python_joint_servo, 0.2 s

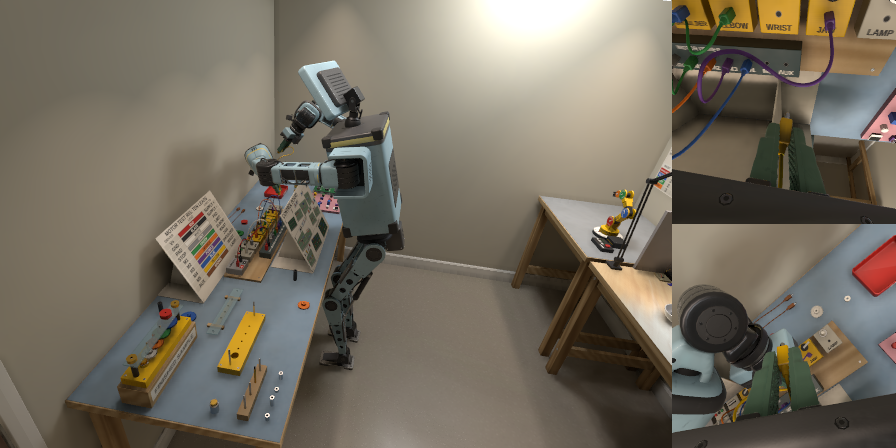R joints 119 33 -81 131 73 -99 -61, 420 -103 389, 57 0 -82, -34 -91 -24, 11. L joints 96 -1 -88 64 106 -105 -120, 411 -35 201, -52 7 -85, -14 -99 0, 11. Torso joints 476. Base. Camera -166 1584 995, 14 -86 -49, -98 -21 8
right.servo_j([2.080, 0.578, -1.407, 2.282, 1.283, -1.735, -1.057])
right.gripper.move(0.011)
left.servo_j([1.681, -0.021, -1.528, 1.109, 1.857, -1.826, -2.102])
left.gripper.move(0.011)
torso.move(0.476)
base.move(0.000, 0.000, 0.000)

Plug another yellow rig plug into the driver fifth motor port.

right.servo_j([1.983, 0.599, -1.488, 2.331, 1.167, -1.714, -0.992])
right.gripper.move(0.000)
left.servo_j([1.607, -0.066, -1.566, 1.025, 1.781, -1.790, -2.200])
left.gripper.move(0.000)
